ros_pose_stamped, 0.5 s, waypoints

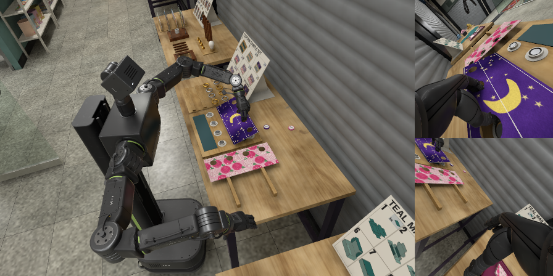R 470 -420 198, 0 0 -100, 82 57 0, 81, tips 13 -10 103, 18 89 104, 3 89 105, -11 90 102, -24 88 86. L 514 338 35, 1 -3 -100, -32 95 -3, 33, tips 13 -16 105, 20 -65 105, 5 -60 104, -8 -36 47, -18 -35 43. Base. Camera 499 -860 1065, -12 71 -70, 99 4 -13
right_pose: {position: {x: 0.4698, y: -0.4205, z: 0.1976}, orientation: {x: -0.466, y: -0.885, z: 0.000, w: 0.000}}
right_gripper: {position: 0.0806}
right_thumb: {thumb_x: 0.0126, thumb_y: -0.0103, thumb_z: 0.1033}
right_index: {index_x: 0.0177, index_y: 0.0890, index_z: 0.1043}
right_middle: {middle_x: 0.0033, middle_y: 0.0895, middle_z: 0.1053}
right_ring: {ring_x: -0.0105, ring_y: 0.0899, ring_z: 0.1022}
right_little: {little_x: -0.0237, little_y: 0.0879, little_z: 0.0858}
left_pose: {position: {x: 0.5142, y: 0.3383, z: 0.0350}, orientation: {x: -0.162, y: 0.987, z: -0.013, w: 0.001}}
left_gripper: {position: 0.0331}
left_thumb: {thumb_x: 0.0132, thumb_y: -0.0164, thumb_z: 0.1045}
left_index: {index_x: 0.0200, index_y: -0.0646, index_z: 0.1052}
left_middle: {middle_x: 0.0053, middle_y: -0.0596, middle_z: 0.1042}
left_ring: {ring_x: -0.0082, ring_y: -0.0362, ring_z: 0.0467}
left_little: {little_x: -0.0183, little_y: -0.0355, little_z: 0.0427}
base: {forward: 0.0000, left: 0.0000, turn_left: 0.000}

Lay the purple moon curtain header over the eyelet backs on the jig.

right_pose: {position: {x: 0.4697, y: -0.4209, z: 0.1976}, orientation: {x: -0.470, y: -0.883, z: 0.002, w: 0.000}}
left_pose: {position: {x: 0.5140, y: 0.3379, z: 0.0337}, orientation: {x: -0.163, y: 0.987, z: -0.013, w: 0.001}}
left_gripper: {position: 0.0187}
left_thumb: {thumb_x: 0.0132, thumb_y: -0.0234, thumb_z: 0.1035}
left_index: {index_x: 0.0194, index_y: -0.0585, index_z: 0.1041}
left_middle: {middle_x: 0.0051, middle_y: -0.0600, middle_z: 0.1041}
left_ring: {ring_x: -0.0083, ring_y: -0.0359, ring_z: 0.0469}
left_little: {little_x: -0.0177, little_y: -0.0345, little_z: 0.0427}
base: {forward: -0.0001, left: -0.0002, turn_left: -0.001}
